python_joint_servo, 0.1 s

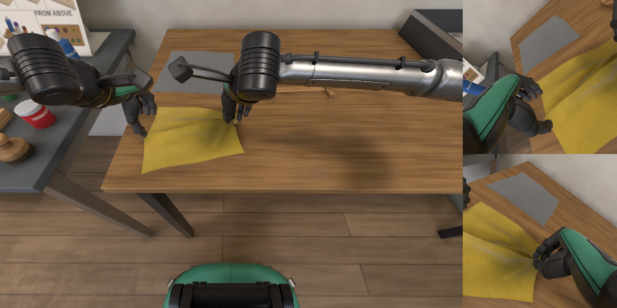R joints 100 34 -90 118 50 -80 89, 505 7 62, 0 13 -99, 100 1 0, 0, tips 15 42 123, 21 55 126, 4 55 125, -13 50 122, -27 52 110. L joints 122 71 -112 131 58 -64 69, 495 203 59, 0 -3 -100, -100 1 0, 56, tips 15 -11 124, 21 -82 125, 4 -82 125, -13 -82 121, -28 -84 109. Torso joints 161. Base. Head 0 43. Camera 181 0 388, 55 0 -83, 0 -100 0
right.servo_j([1.746, 0.585, -1.563, 2.052, 0.873, -1.395, 1.554])
right.gripper.move(0.000)
right.move_thumb(0.015, 0.042, 0.123)
right.move_index(0.021, 0.055, 0.126)
right.move_middle(0.004, 0.055, 0.125)
right.move_ring(-0.013, 0.050, 0.122)
right.move_little(-0.027, 0.052, 0.110)
left.servo_j([2.123, 1.235, -1.958, 2.280, 1.005, -1.110, 1.199])
left.gripper.move(0.056)
left.move_thumb(0.015, -0.011, 0.124)
left.move_index(0.021, -0.082, 0.125)
left.move_middle(0.004, -0.082, 0.125)
left.move_ring(-0.013, -0.082, 0.121)
left.move_little(-0.028, -0.084, 0.109)
torso.move(0.161)
base.move(0.000, 0.000, 0.000)
head.move(-0.001, 0.749)

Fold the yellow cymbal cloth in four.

right.servo_j([1.735, 0.595, -1.561, 2.056, 0.864, -1.377, 1.560])
right.move_thumb(0.017, 0.059, 0.116)
right.move_index(0.021, 0.043, 0.121)
right.move_middle(0.004, 0.050, 0.123)
left.servo_j([2.102, 1.221, -1.967, 2.294, 0.954, -1.118, 1.247])
left.move_index(0.021, -0.083, 0.125)
